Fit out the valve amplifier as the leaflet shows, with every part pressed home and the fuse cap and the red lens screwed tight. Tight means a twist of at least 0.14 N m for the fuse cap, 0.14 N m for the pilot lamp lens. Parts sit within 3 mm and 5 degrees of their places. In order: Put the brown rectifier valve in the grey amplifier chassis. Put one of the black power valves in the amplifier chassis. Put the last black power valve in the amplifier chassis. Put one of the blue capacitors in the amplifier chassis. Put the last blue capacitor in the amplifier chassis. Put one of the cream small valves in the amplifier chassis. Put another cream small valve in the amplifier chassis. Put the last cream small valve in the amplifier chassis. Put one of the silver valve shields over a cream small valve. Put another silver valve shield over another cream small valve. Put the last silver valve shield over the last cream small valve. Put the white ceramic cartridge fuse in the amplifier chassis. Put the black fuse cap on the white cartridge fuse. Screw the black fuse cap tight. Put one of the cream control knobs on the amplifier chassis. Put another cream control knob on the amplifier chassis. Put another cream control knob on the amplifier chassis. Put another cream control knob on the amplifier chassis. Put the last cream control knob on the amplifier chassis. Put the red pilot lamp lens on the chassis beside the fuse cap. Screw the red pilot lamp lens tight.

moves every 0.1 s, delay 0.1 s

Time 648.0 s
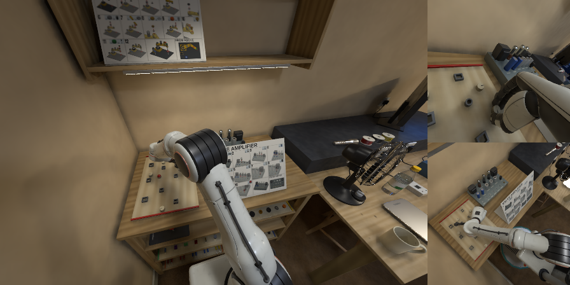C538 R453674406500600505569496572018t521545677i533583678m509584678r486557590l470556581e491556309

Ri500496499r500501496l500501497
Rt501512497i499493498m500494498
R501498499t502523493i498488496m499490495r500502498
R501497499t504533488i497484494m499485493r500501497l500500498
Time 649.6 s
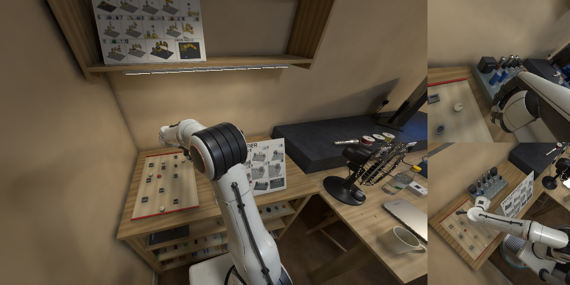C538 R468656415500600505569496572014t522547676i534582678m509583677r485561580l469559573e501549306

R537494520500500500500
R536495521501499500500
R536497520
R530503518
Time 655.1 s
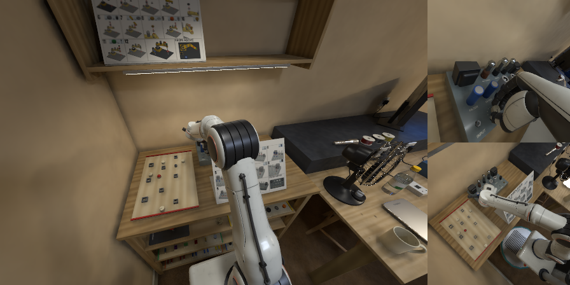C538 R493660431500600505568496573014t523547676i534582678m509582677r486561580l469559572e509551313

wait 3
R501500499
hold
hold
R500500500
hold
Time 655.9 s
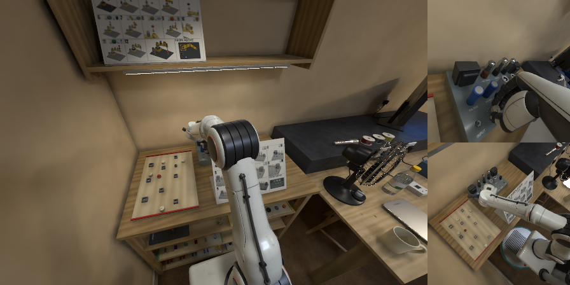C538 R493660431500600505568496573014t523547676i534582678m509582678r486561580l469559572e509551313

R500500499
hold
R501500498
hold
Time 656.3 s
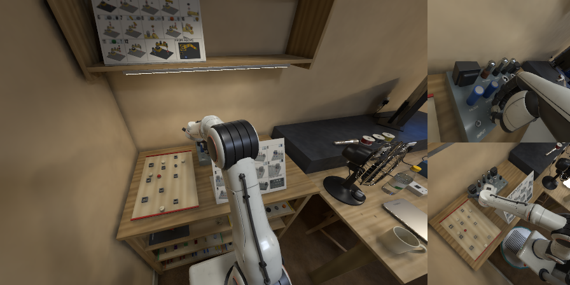C538 R493660431500600505568496573014t522547676i534582678m509583678r486561580l469559572e509552313

hold
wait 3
R501499498t502531488
R502500498
R502500499
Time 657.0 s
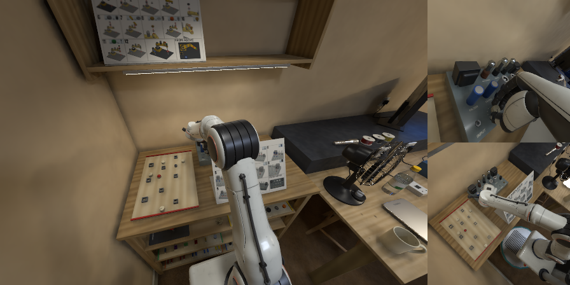C538 R493660431500600506568496573014t522547676i534582678m509583678r486561580l469559572e509551313

hold
hold
hold
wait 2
R501500500
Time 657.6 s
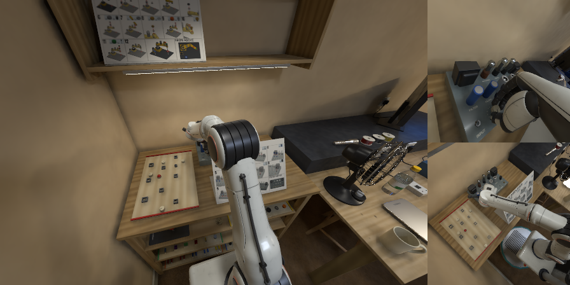C538 R493660431500600505568496573014t522547676i534582678m509583678r486561580l469559572e509551313

R501501500
R501502499
R501503499
R501504499
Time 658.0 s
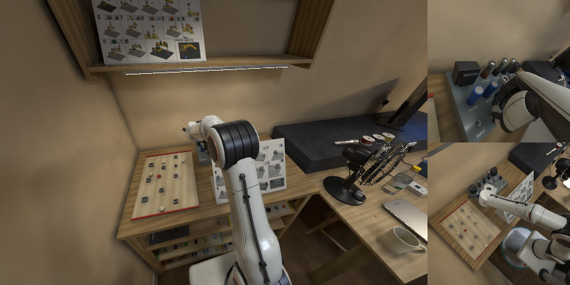C538 R492660432500600505568496573014t522547676i534582678m509583678r486561580l469559572e508551314

R501505499
hold
R501506499
R501507499
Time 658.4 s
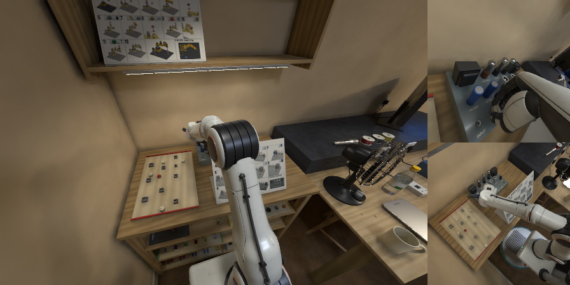C538 R494662431500600506568496573014t522547676i534582678m509583678r486561580l469559572e510553314

R501508499
R502509499
hold
R501510499
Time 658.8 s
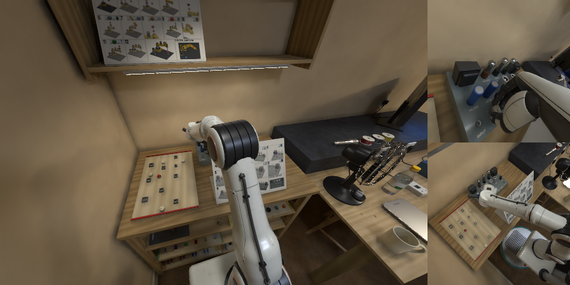C538 R494662432500600506568496573014t522547676i534582678m509582677r486561580l469559572e510553314

R501511499
R501512498
R502513498
R502514498
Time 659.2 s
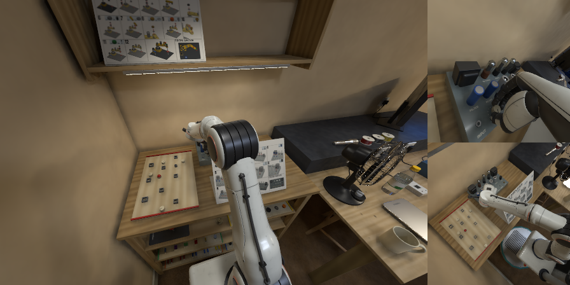C538 R494662432500600506568495573014t521547676i534582678m509582677r486561580l469559572e510553314

R501500500
R501500499
R501501499500500500500
hold
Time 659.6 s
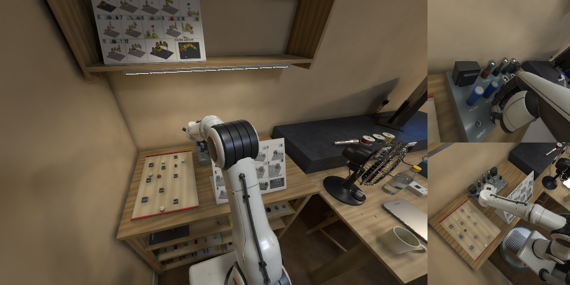C538 R493660431500600505568496573014t521547676i534582678m509582677r486561580l469559572e509552313

hold
Ri497484494m499485493
R501502499
R501505499
R501507499
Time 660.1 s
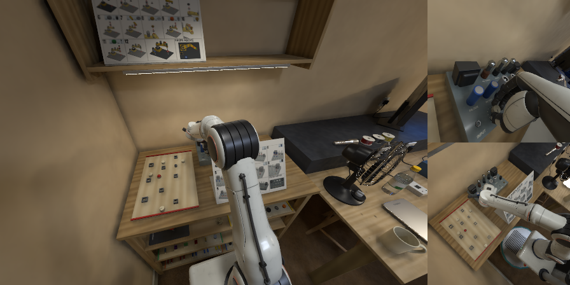C538 R493660431500600506568496573014t521547676i534581678m509582677r486561580l469559572e509552313

R501510498
R501512498
R501514498
R501515498
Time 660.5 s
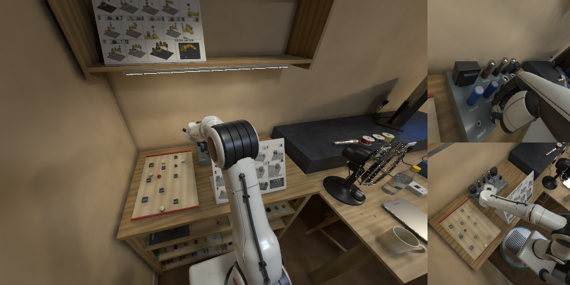C538 R494662432500600506568495573014t521547676i535581678m509582677r486561580l469559572e510553314

R501516498
hold
R501516498
R501509500
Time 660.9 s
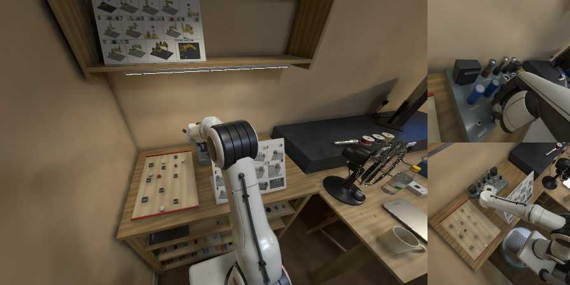C538 R494664432500600506568496573012t521548676i535581678m509580676r486561580l469559572e510554315

R501511500
R501512500
hold
R501512500499500499500
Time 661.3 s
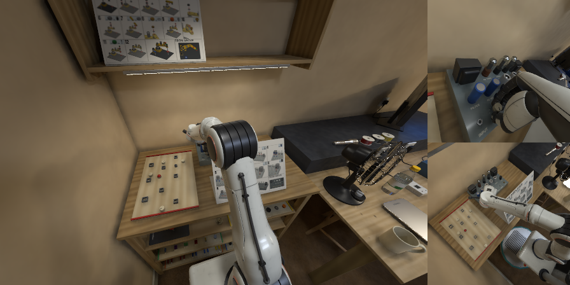C538 R494665432499600506568496573009t520549675i534580677m509579676r486561580l469559572e510554315

hold
hold
Rt504526491i496487495m499490496
R501511500t503519494i497490497m499493498r500500499l500501499
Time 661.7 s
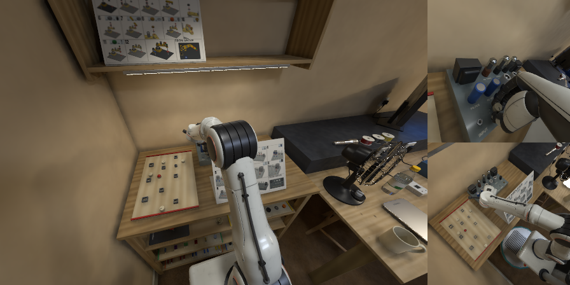C538 R494665432500600506568496573009t521549675i534580677m509579676r486561580l469559572e510554316

R501510500t502514497i498493498m500496499
R502509499t502510497i499494498m500497499
R502508499t502508499i499495499m501498500l501500500
Rt502506499i499497499m500499500
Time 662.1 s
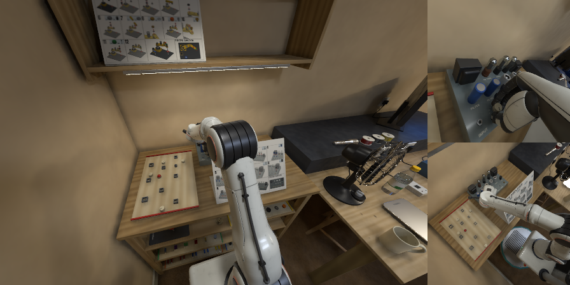C538 R495663433500600506568496573010t520549676i534580678m508580676r486561579l468560571e510553317

Rt501505499
R501508499t501504499m501500500r500500501l501499501
Rt501503499i499498499m501501500r500499502l501499502
Rr500499503l501499503
